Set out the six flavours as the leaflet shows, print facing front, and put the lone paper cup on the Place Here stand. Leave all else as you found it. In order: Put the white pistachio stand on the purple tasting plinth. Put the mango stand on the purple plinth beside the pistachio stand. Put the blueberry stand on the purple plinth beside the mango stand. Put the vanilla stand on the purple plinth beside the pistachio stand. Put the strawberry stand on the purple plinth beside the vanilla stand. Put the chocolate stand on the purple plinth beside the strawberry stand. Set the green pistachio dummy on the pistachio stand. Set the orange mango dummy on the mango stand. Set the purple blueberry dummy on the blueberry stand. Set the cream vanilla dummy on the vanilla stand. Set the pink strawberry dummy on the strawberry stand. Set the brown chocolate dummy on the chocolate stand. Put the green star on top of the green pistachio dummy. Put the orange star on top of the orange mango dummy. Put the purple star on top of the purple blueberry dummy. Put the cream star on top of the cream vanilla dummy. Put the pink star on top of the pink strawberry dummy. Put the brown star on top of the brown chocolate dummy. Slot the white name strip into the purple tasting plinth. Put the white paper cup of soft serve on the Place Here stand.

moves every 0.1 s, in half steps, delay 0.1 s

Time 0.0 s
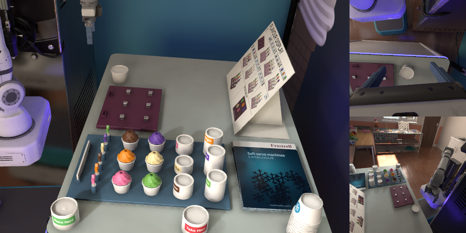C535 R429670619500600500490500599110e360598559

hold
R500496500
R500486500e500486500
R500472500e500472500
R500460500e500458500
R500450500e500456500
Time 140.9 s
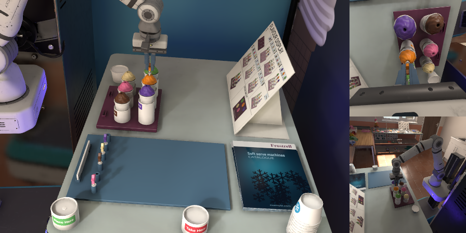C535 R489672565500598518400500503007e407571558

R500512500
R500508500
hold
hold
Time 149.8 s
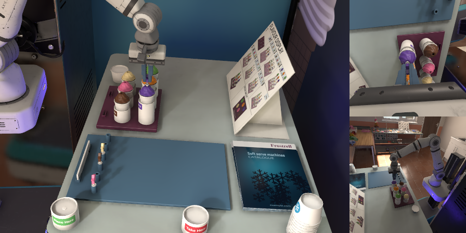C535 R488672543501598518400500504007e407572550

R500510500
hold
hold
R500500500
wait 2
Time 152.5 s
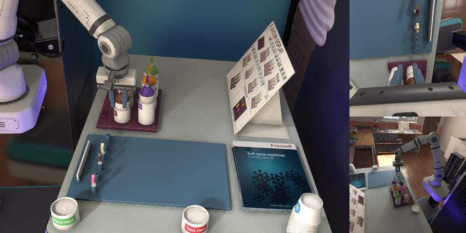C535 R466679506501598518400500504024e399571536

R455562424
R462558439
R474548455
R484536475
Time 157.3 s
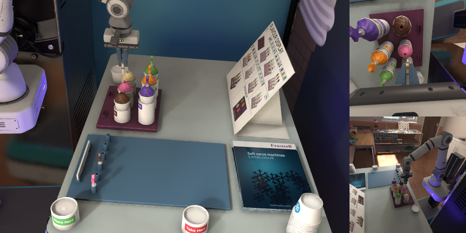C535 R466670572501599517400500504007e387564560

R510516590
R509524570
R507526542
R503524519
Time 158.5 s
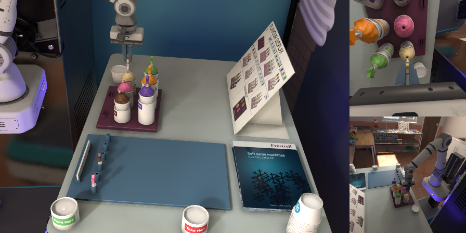C535 R468677587501598518400500504007e393566565

R502512499
R502512499
R502512499
R500510500
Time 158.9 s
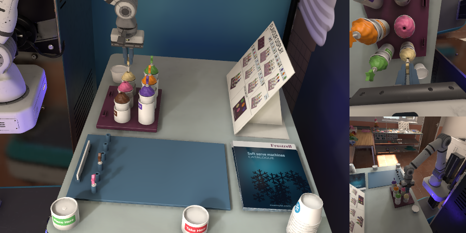C535 R469679587501598518400500504007e394566565

R497510499
R498510501
R500512500
R500512500
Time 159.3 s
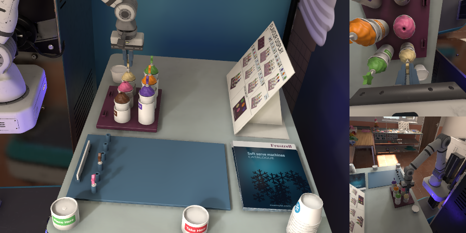C535 R468682587501598518400500504007e396567565

R500512500
R500512500
R500512500
R500508500
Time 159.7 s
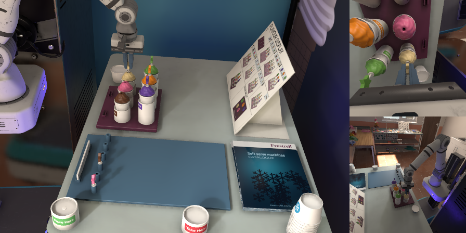C535 R468684587501598518400500504007e397567565

hold
hold
R500500500500498500512
hold
hold
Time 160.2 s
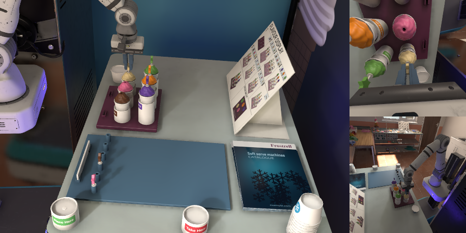C535 R468685587501598518400500503015e398567565

hold
hold
R500490500
R500478500
R500456500
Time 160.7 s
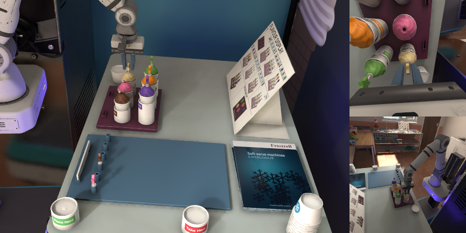C535 R469684587500598518400500503019e396567565

R498444496
R498448479
R497462456
R495480428
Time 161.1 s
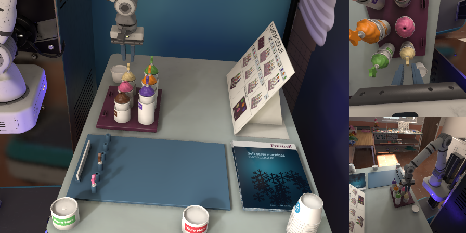C535 R468674584501598518400500503019e390565563

R490490405498500501505
R488500390
R490504385
R489508383
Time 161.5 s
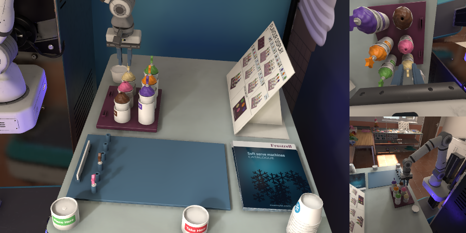C535 R466672565501598517400500503024e388564558

R489510383
R489512383500500500500
R489514383
R489516383
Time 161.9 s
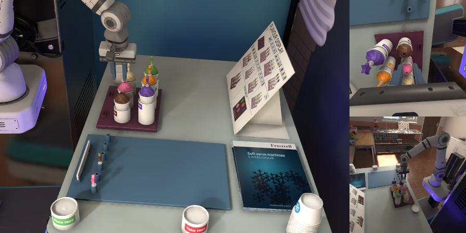C535 R464674542500598518400500503024e390565551

R489516383
R489518383
R491520382
R491520382
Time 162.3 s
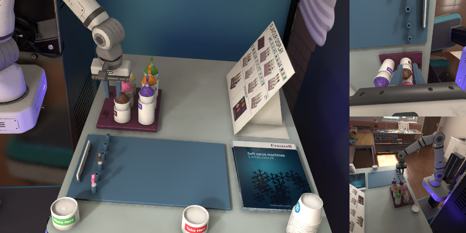C535 R461677518500598518400500503024e394568542

R491520382
R490522385
R490524385
R490526385
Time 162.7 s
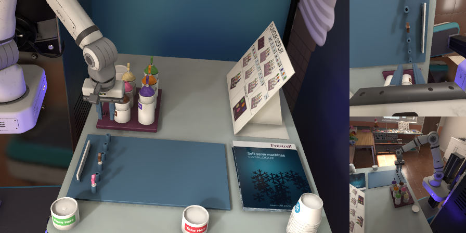C535 R459681495500598518400500503024e399573530

R490526385
R489528388
R489530392
R490532405
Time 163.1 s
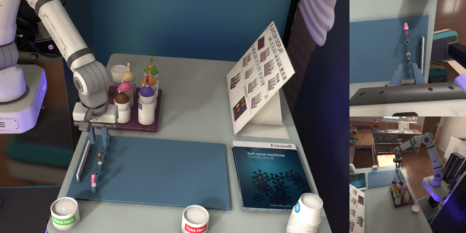C535 R457687472500598518400500503024e403580516

R493530424
R496526450
R498520471
hold
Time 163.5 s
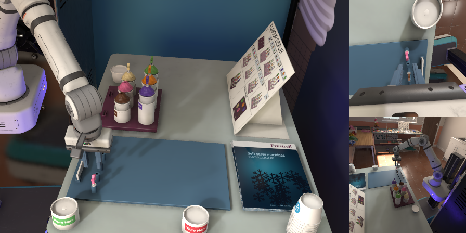C535 R456692458500598518400500503024e405586508

R501504497
hold
hold
hold
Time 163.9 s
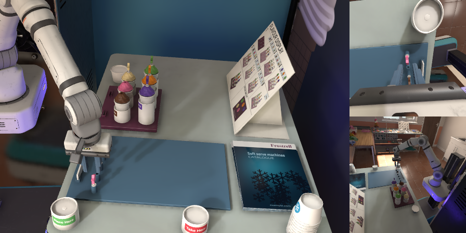C535 R456693457500598517400500503024e405587508

R500510500
R500522500
R501536497
R501542497
